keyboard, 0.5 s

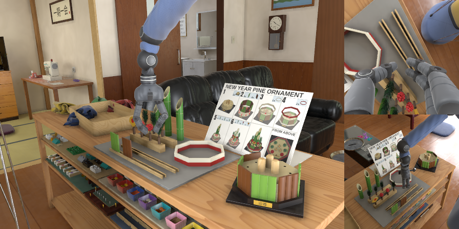R -98 331 1071, -1 100 0, -100 -1 -8, 21, tips 0 -22 177, 15 21 178, -15 21 178. Camera 476, -1 25 97, 100 4 0

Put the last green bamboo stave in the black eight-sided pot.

> a119 f3 w65 q25 l1
